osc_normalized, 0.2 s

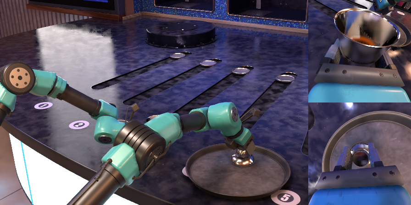R 922 -210 58, 57 -5 -82, -9 -100 0, 42. L 747 54 79, 73 -66 -17, -67 -74 0, 79. Camera -244 -1050 823, 62 69 -38, 73 -68 -5

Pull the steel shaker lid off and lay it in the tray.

[0.000, 0.000, 0.000, 0.000, 0.000, 0.000, 0.37, 0.000, 0.000, 0.000, 0.000, 0.000, 0.000, -0.38]
